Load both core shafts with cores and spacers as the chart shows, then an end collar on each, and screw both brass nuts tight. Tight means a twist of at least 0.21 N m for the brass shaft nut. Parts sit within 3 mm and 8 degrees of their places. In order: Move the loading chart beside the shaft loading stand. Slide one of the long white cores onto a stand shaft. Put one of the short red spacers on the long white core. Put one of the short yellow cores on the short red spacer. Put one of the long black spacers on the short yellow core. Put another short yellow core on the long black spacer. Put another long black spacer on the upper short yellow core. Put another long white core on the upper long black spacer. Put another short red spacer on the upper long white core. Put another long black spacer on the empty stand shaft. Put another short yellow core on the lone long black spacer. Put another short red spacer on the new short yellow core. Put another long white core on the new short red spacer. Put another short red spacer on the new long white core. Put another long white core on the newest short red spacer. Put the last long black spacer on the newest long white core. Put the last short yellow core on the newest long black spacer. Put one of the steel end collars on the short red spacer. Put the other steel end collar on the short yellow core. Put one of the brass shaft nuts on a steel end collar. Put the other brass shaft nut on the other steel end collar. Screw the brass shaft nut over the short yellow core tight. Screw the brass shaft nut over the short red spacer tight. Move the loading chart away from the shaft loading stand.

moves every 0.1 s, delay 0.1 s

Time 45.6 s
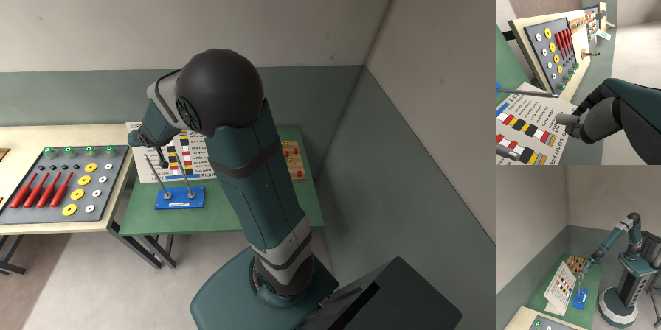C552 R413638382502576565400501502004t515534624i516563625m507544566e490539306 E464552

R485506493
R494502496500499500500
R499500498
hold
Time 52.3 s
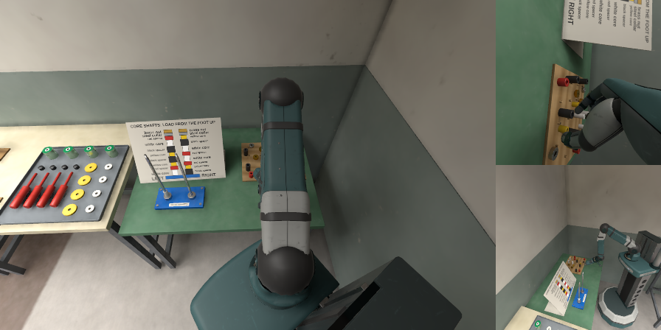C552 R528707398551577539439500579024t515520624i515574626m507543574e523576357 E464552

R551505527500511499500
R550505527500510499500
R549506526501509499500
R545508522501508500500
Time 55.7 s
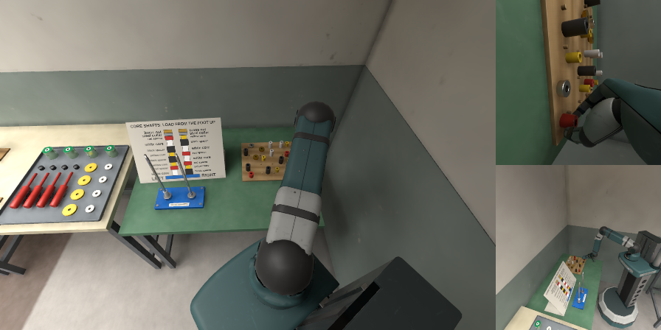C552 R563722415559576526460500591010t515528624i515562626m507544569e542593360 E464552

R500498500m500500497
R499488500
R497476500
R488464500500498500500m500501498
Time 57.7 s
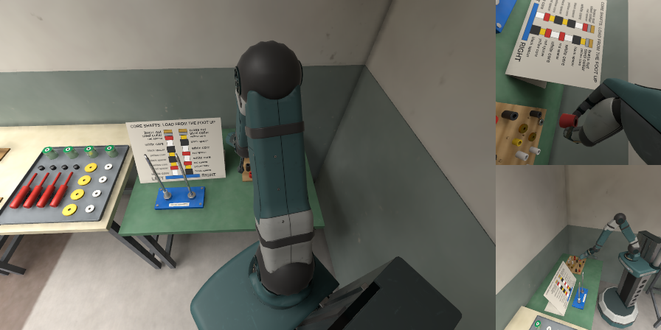C552 R489664408537576553418500557010t515528625i515562626m507545565e506544326 E464552

R448478488500489500500
R448478487500489501500
R448478485499489500500
R448479484499488500500
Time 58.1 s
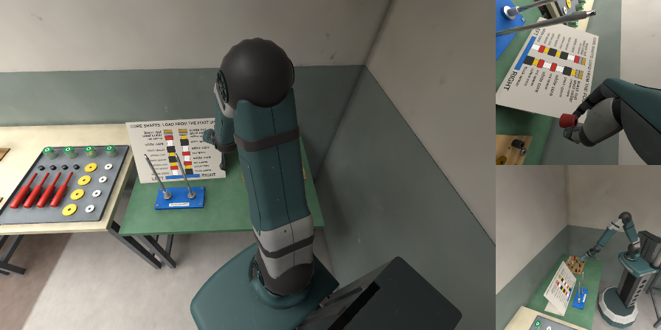C552 R468655403528576558409500542010t515528625i515562626m507545565e502540317 E464552

R447480483500488500500
R447482483500489501500
R447482482500489501500
R448484480500489500500
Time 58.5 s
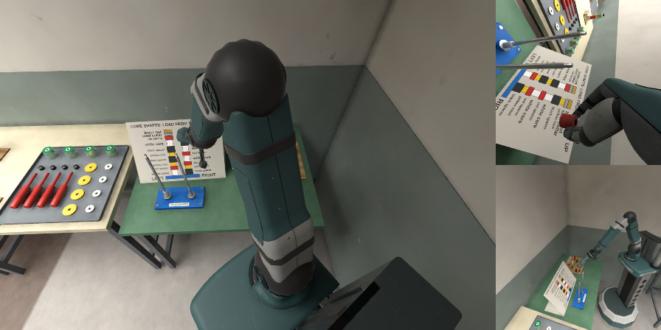C552 R447647396518576562404500527010t515528625i515562626m507545565e498538310 E464552

R448485478500489500500
R448486476500489501500
R448488476500489501500
R449493477500489500500
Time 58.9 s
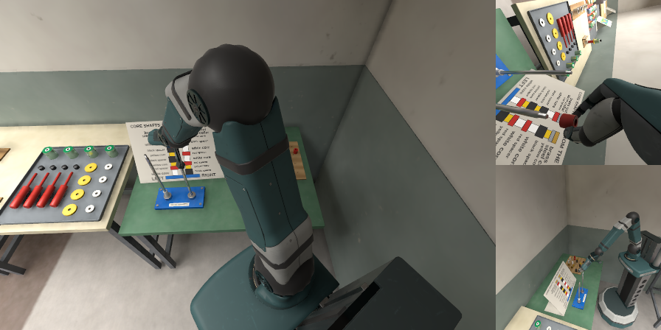C552 R425641387507576564401500511010t515528625i515562626m507545565e494537306 E464552

R451498479500490500500
R460504484500493500500
R472508489500495501500
R485507494
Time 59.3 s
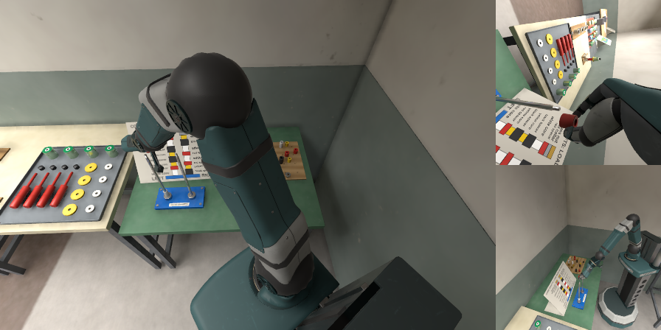C552 R409642380500576565400501500010t515528625i515562626m507545565e488540307 E464552

Rt502508498
hold
hold
hold
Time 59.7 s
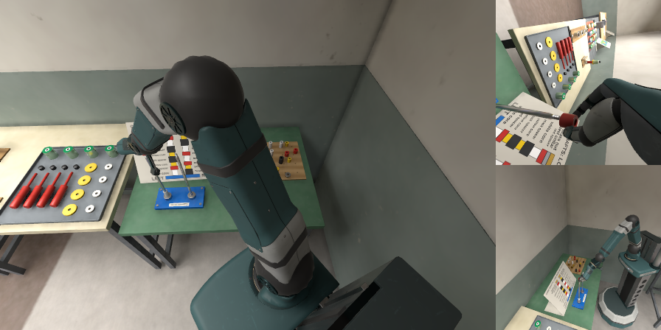C552 R408643380499576565400500499010t516529625i515562626m507545565e487541307 E464552

hold
R500501500
R499503500
R499505500
R499505500
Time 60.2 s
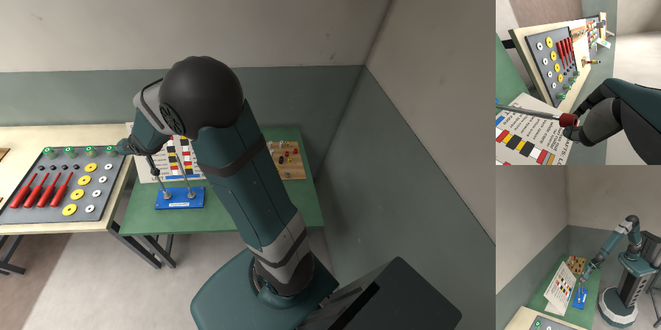C552 R407643380499576565400500499010t516529625i515562626m507545565e486541308 E464552

R500505500
R500505500
R500505500
hold
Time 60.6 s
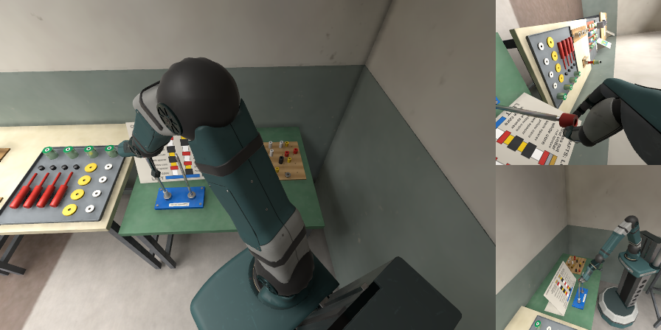C552 R407646380499576565400500499010t516529625i515562626m507545565e485542309 E464552

hold
hold
R500509500t500507498
R499521500
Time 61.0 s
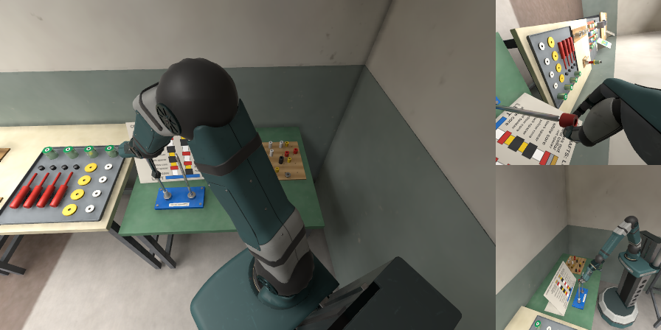C552 R407646380499576565400500499010t516529625i515562626m507545565e484542309 E464552

R499534500
R500542500
R501547499
R500548499500500500500
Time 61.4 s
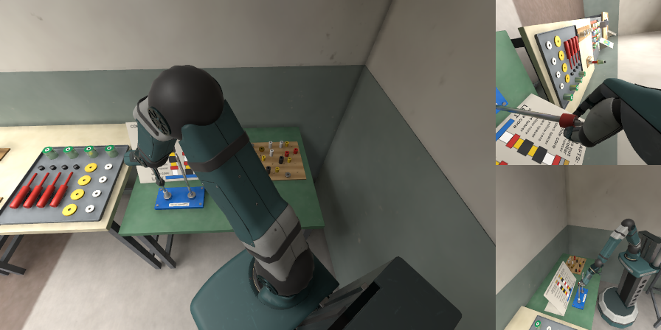C552 R407661380499576565400500499010t515529624i515562626m507545565e476550316 E464552

R500549499
R501548499
R501549499
R500549499
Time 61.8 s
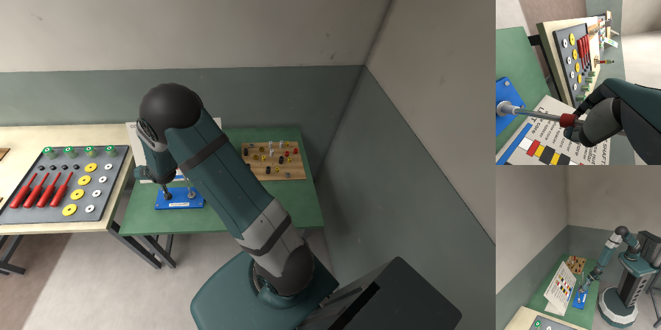C552 R407682380499576564400500499010t515529624i515563626m507545565e467563324 E464552

R500548499
R500545499
R501536499
R501526499
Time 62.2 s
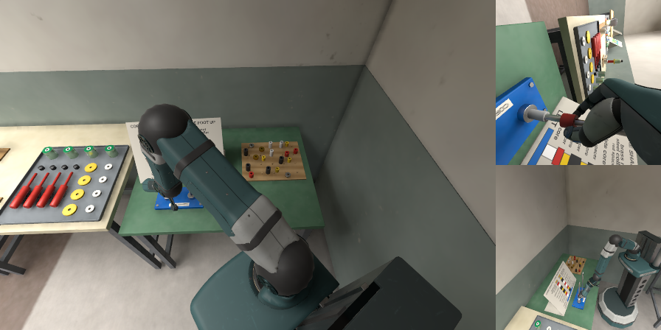C552 R407702380499576564400500499010t515529624i515563626m507545565e460577330 E464552

R501514499
hold
hold
R500501499t501505499i501493498
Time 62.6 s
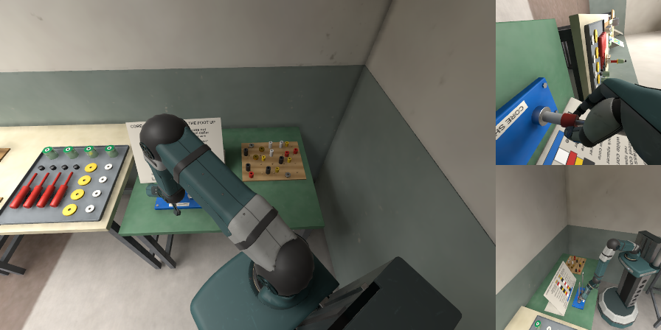C552 R407706380499576565400500499010t514529624i515563626m507545565e458580331 E464552

Rt500502500i500498500
R500500498t500499500i500501500
R500500496t501497500i500503500
R501499488500498499500t501495500i500504500
R504499480500497500500t501491500i500511499m500499503
R516499476t500494500i500508499m500499505
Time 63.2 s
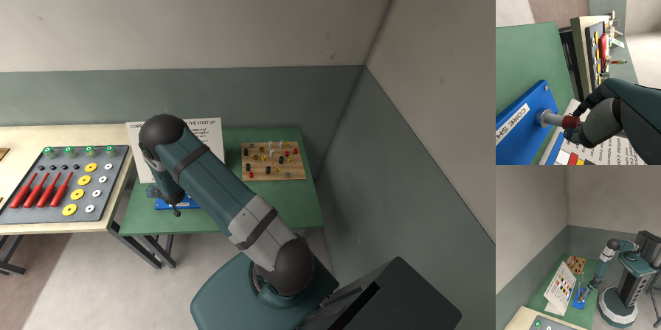C552 R408706376498576564400500497016t515525624i515567626m507545565e458579329 E464552

R529500477500500500500t500497500i500504499m499501504
R542500485500503500500m499500506
R551501495500506500500
R555501503500509500500
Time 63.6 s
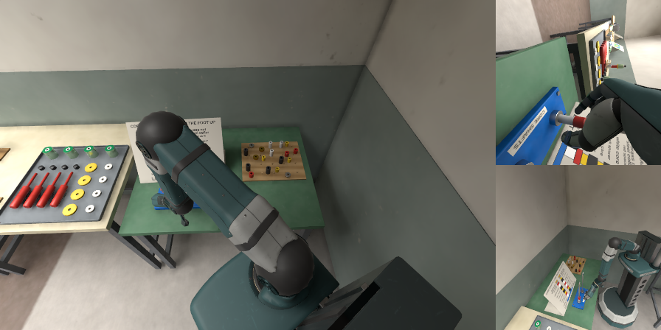C552 R421706368499576565400500499023t515521624i515573625m506544572e461576331 E464552

R556501509500510500500
R555501513500512499500m500500501
R555501517500512499500
R554501520500513499500
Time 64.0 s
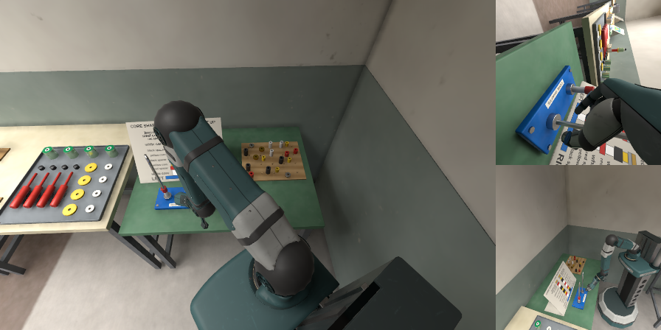C552 R444707372509577564401500514023t515521624i515573625m506543574e469576339 E464552

R553501521500514500500
R553501523500514500500
R553501524500514500500
R552501525500514499500
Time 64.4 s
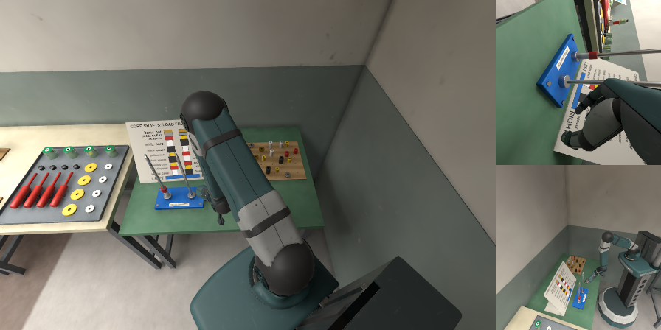C552 R466707380522577561406500534023t515521624i515573625m506543574e482576348 E464552

R551501526500514500500
R551501528500514500500
R550502528500514500500
R550502529500514500500
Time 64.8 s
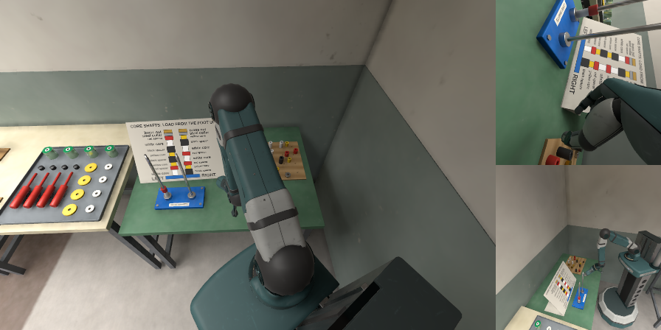C552 R487708391534577555415500552023t515521624i515573625m506543574e496577354 E464552

R550503529500513500500
R549502530500512499500
R549502531500512499500
R549503531501512500500
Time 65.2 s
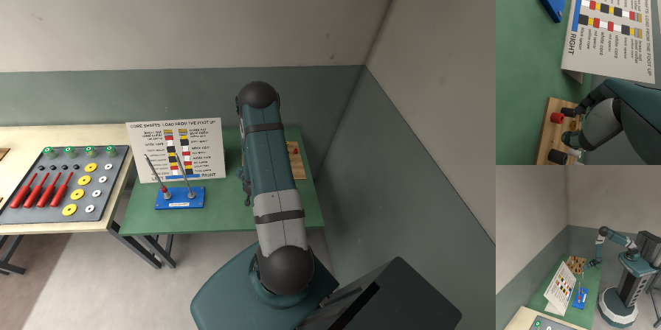C552 R507709403543577547426501567023t515521624i515573625m506543574e510578357 E464552

R548504531501511500500
R547505530500510500500
R543505527500509500500
R535505519500507500500
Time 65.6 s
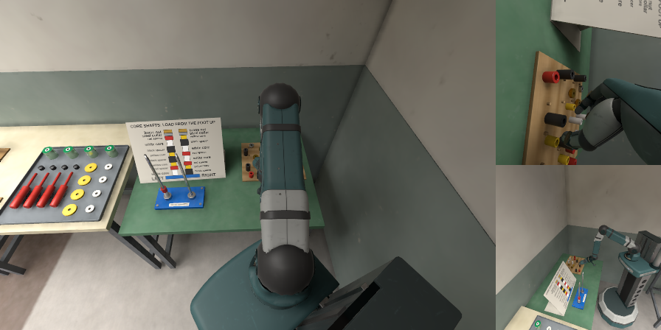C552 R527711416550577540438500578023t515521624i515573625m506543574e522582359 E464552

R526505511500505499500
R514503505
hold
R501500500
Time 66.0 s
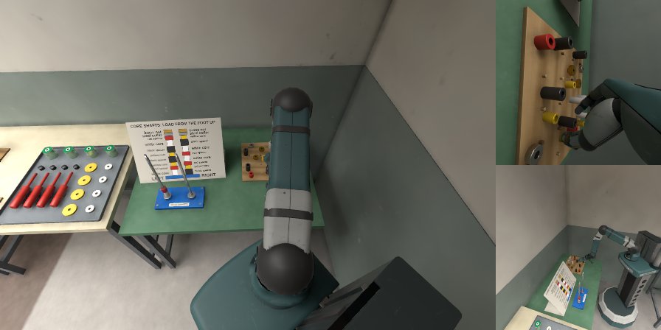C552 R536713420553576537442500582023t515521624i515573625m506543574e525584360 E464552

hold
R500502500
R499511501
R499520501
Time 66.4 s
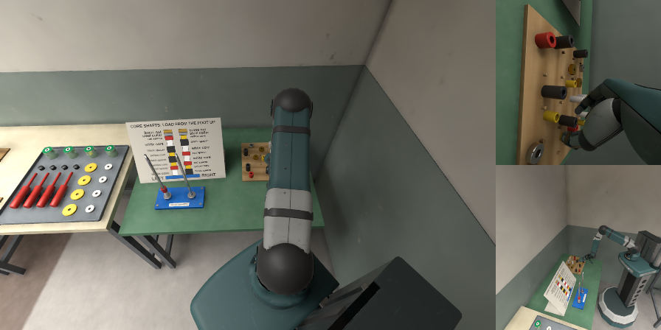C552 R536714421553576537442500582023t515521624i515573625m506543574e525585361 E464552

R499523501
R499520500
R499512499
hold
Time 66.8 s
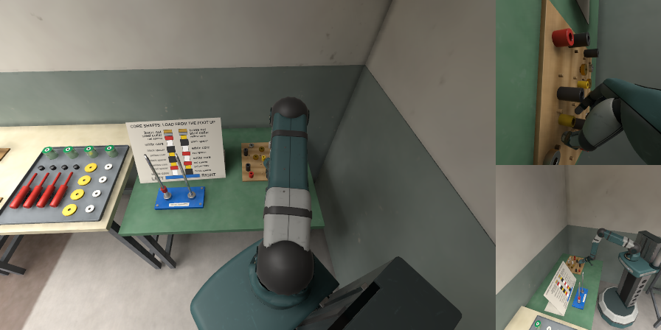C552 R536722421553576537442500582023t515521624i515573625m506543574e526593363 E464552

hold
R500500500
Rt500505500i500495500
hold
Ri500495500
Rt500504500i500495500
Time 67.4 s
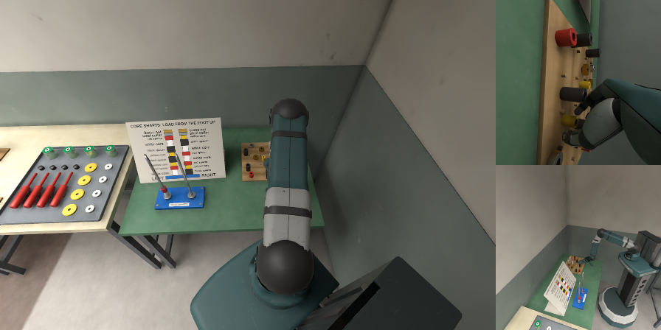C552 R536723421553576537442500582017t515525624i515570625m506543574e526593363 E464552

Rt500504500i500495500
Rt500504500i500495500
Rt500504500i500495500
Rt500504500i500494500
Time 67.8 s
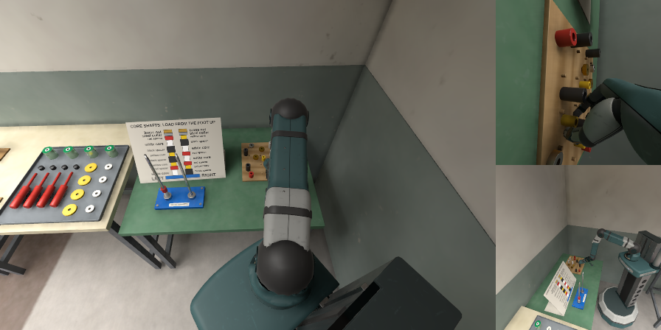C552 R536723421553576537442500582010t515529624i515564626m506543574e526593363 E464552

Rt500504500i501494500
Rt500499500i500498500
Rt500504499i500496498m500500499
Rt501506498i501494498m500500497
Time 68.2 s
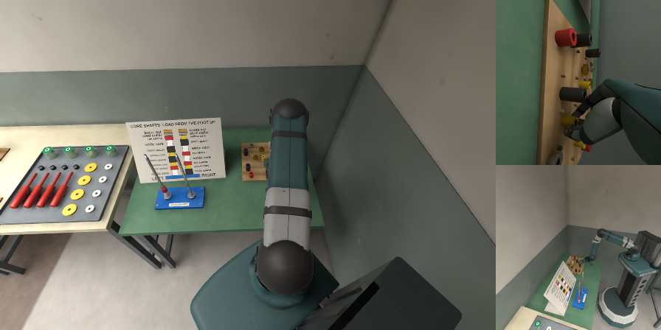C552 R536722421553576537442500582007t515530625i516561626m506543574e526593363 E464552

R500498500t501508498i501494498
R499488500m500500497
R496475500500499500500m500500497
R487463500500498500500m500500497
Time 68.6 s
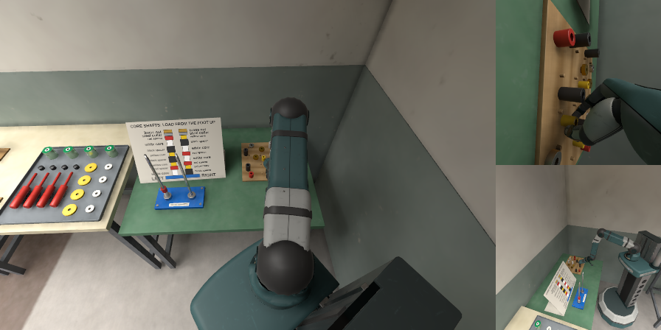C552 R535719421553576537442500581006t515531624i516560625m506544571e525588361 E464552

R478457499500496500500
R469456498500494500500m500500497
R462459497500492500500
R458462496500491500500
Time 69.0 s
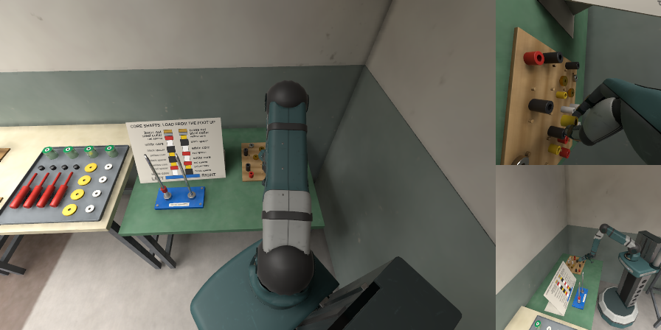C552 R525702420550576541436500577006t515531624i516560625m506544567e518572354 E464552

R456465495500491500500
R454466494500491500500
R453467493500490500500
R453468491499490500500
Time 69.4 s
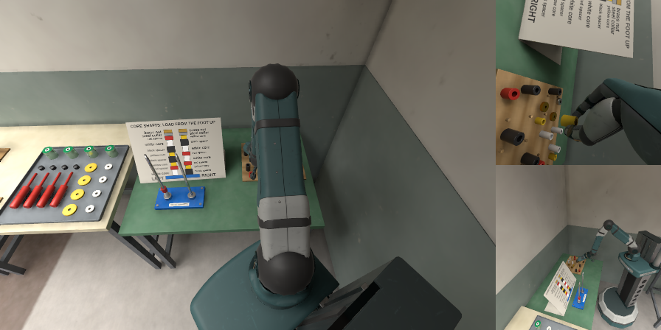C552 R506687418544576548426500568006t515531624i516560625m506544567e509560345 E464552

R452469489499490500500
R452470489500490501500
R452471488500490501500
R452472487500490500500
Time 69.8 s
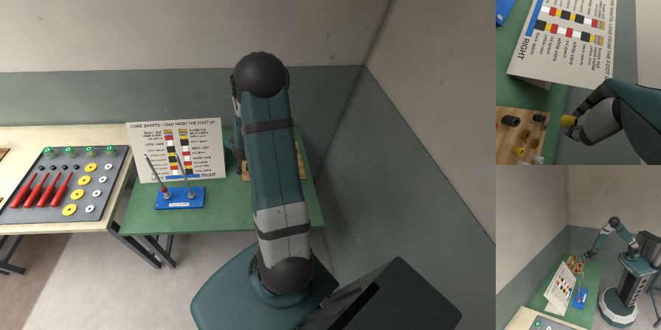C552 R487674413536576553417500556006t515531624i516560625m506544567e503550334 E464552

R451472485500489500500
R451473484500489500500
R451474483500489500500
R451475482499490500500
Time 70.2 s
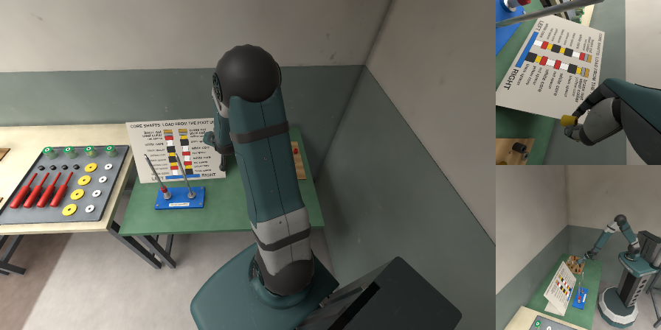C552 R467662407528576559410500543006t515531624i516560625m506544567e498544323 E464552

R451475481499490501500
R451476480500489501500
R451477479500489500500
R451478478500489500500
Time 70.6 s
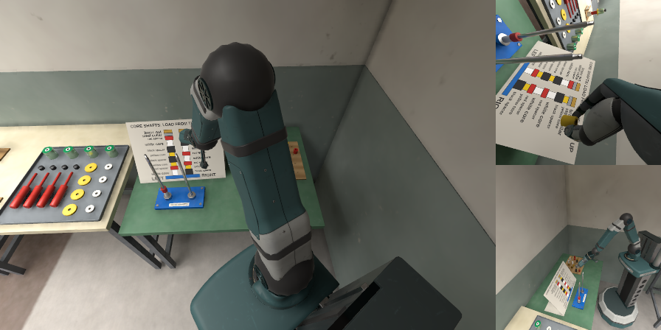C552 R447652400519576562404500528006t515531624i516560625m506544567e496540314 E464552

R451480476500489500500
R451481474500489501500
R451483472499489501500
R452487472499490501500
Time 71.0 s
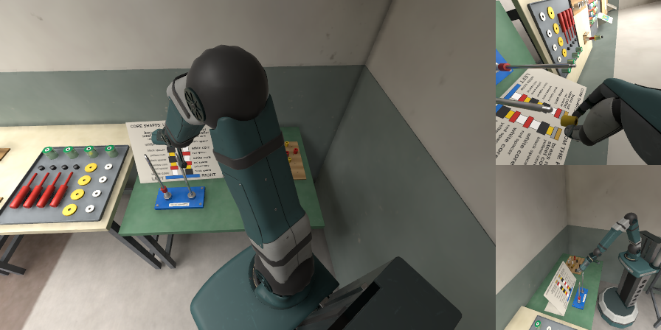C552 R427643390509576564401500513006t515531624i516560625m506544567e493539308 E464552

R454493474500490500500
R462501480500492500500
R472507487500495500500
R485507493
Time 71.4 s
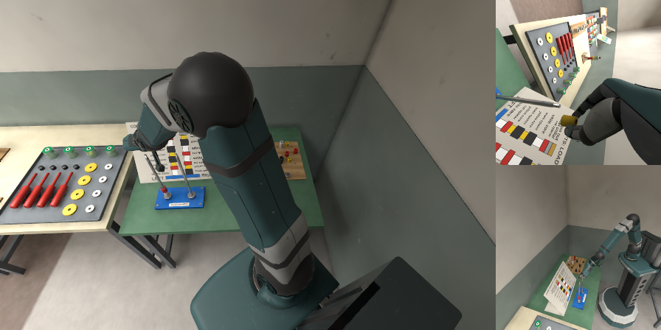C552 R410641381501577564400501501006t515531624i516560625m506544567e487540307 E464552

R494502497500499501500
R499500498
hold
hold
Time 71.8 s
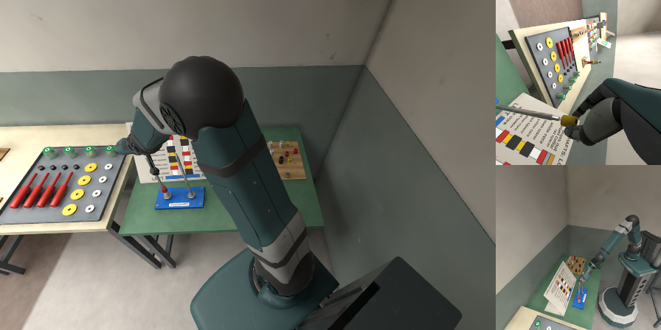C552 R407643380499577564400500499006t515531624i516560625m506544567e487541307 E464552

hold
R500501500
R499503500
R499505501
R499506501
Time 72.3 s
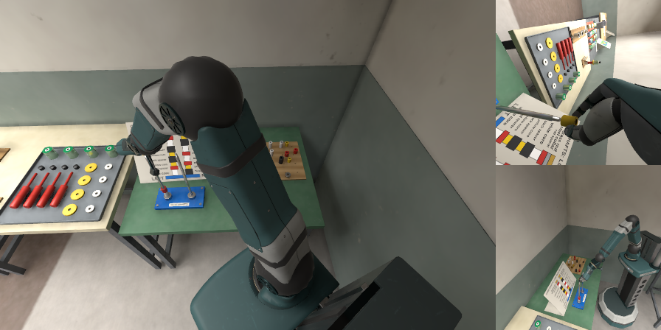C552 R407643380499577564400500499006t515531624i516560625m506544567e486541308 E464552

R500506500
R500506500
R500504500
R500502500
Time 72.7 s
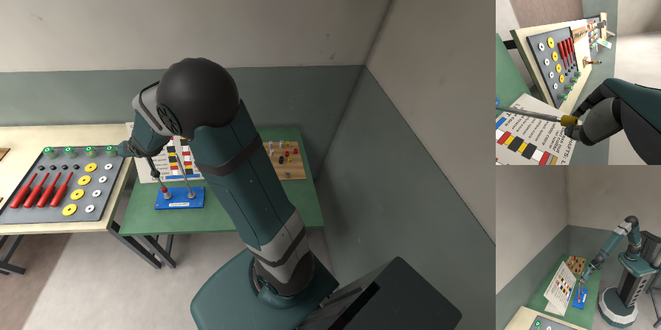C552 R407646380499577564400500499006t515531624i516560625m506544567e485542309 E464552

hold
hold
hold
R500511500
R500523500
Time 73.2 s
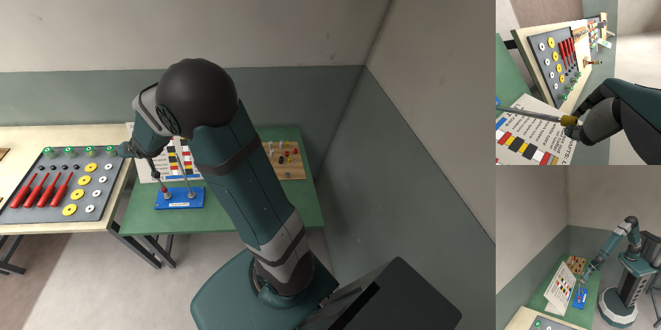C552 R407646380499576564400500499006t515531624i516560625m506544567e484543309 E464552

R500536501
R500545500
R500550499
R500551499
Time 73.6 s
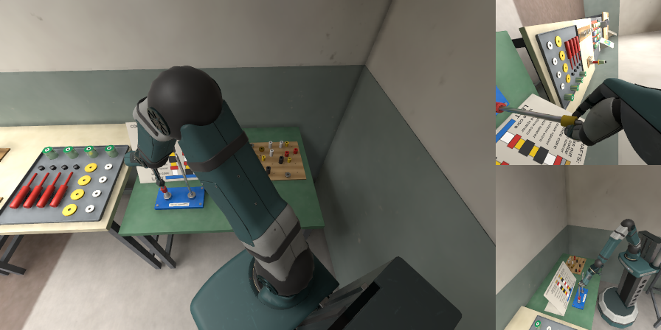C552 R407663380499577564400500499006t515531624i516560625m506544567e475551317 E464552

R501552499
R501553499
R501552499
R500548499
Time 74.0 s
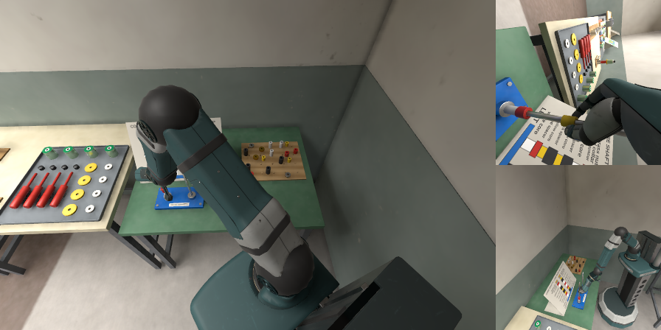C552 R407685380500577564400500499005t515532624i516560625m506544567e465565325 E464552

R500539499
R500528499
R500515499
hold
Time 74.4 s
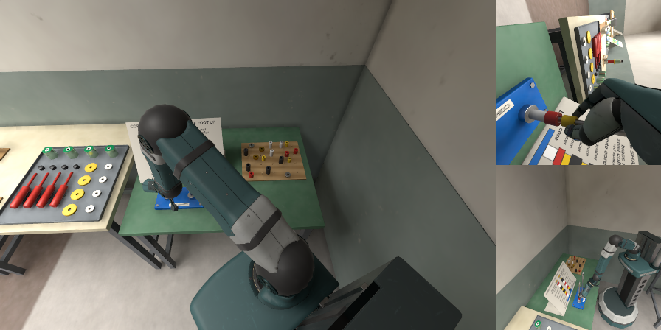C552 R407700380499577564400500499005t515532624i516560625m506544567e460575329 E464552

Rt503506499m500500499
hold
Rt502505499i501496499
Rt500502500i500499500
R501500499t500499500i500501500m500500501
Rt500497500i500503500
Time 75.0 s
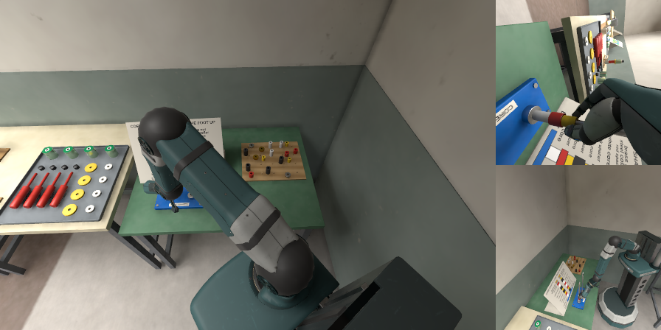C552 R407700379499577564400500499007t515531625i515561626m506544566e460575329 E464552

R500498498t500495500i500505500
R501493491500499500500t500488500i500514500m500499503
R505488484500498500500t500491500i499511500m500498504
R517486480m500499504
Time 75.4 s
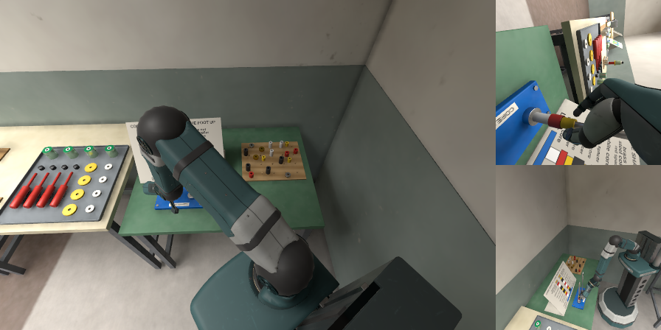C552 R408698376498577564400500498021t515522625i515573626m506543569e461572327 E464552

R532485479500501500500i500501500m500501504
R544487484500503500500m500501504
R551490491500506500500
R555493499500508500500
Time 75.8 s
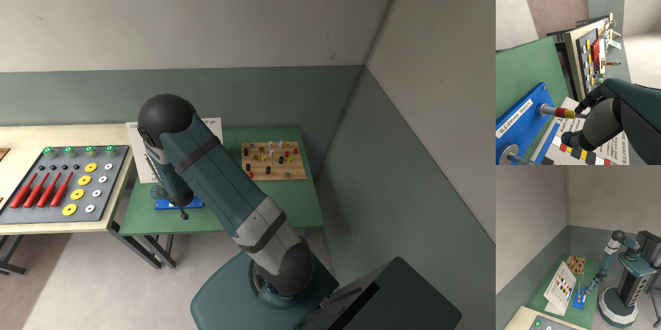C552 R425692369501576564400500501024t515520624i515574626m506543574e467563325 E464552

R556495505500510499500
R555497512500511499500
R554498517500512500500
R552500523500513500500
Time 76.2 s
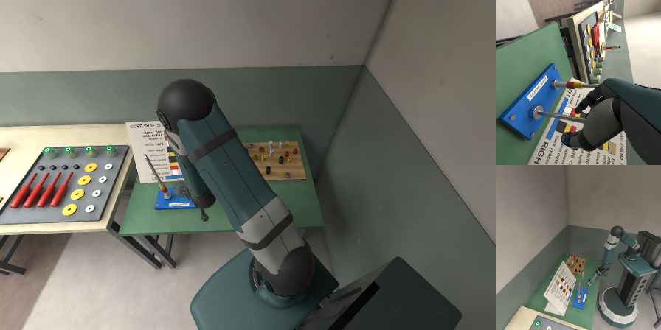C552 R447690372511577563401500517024t515520624i515574626m506543574e476560331 E464552

R551501528500514499500
R548502532500514499500
R546503535500514500500
R543505539500514500500
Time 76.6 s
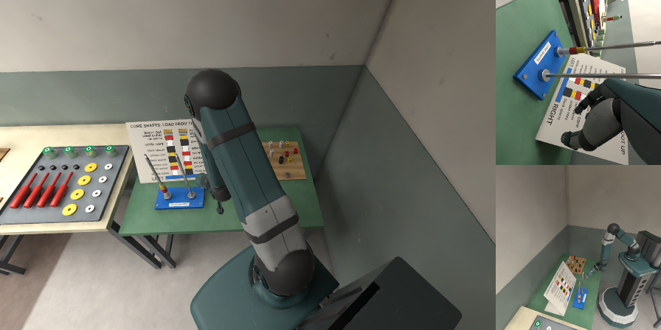C552 R467691384523577560407500536024t515520624i515574626m506543574e487561338 E464552

R540507542500513500500
R536508545501512499500
R533509547501510499500
R529510549500509499500
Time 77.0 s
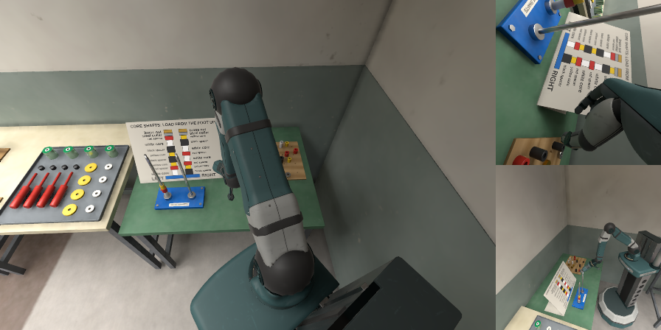C552 R482695402533576555414500551024t515520624i515574626m506543574e496565346 E464552

R526511551500509500500
R523512552500508500500
R520513551500506500500
R516514552501505500500
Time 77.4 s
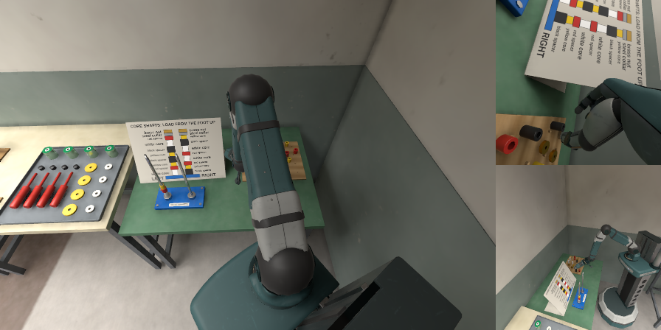C552 R492700424539577551420501561024t515520624i515574626m506543574e502574354 E464552

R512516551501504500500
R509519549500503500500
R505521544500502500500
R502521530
